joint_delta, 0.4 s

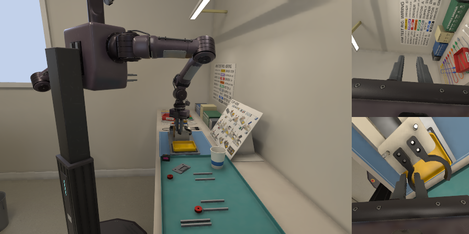R joints 92 46 -123 110 -60 -9 -42, 403 -207 984, 0 0 -100, 22 -97 0, 15. L joints -50 33 28 141 -11 2 133, 446 263 1258, 94 -35 1, 1 0 -100, 24. Torso joints 916. Base. Camera -413 -919 1349, 72 65 -26, 67 -74 2

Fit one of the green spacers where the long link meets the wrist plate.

R510504504509489505505509 L499500501501500501500500 B500500500
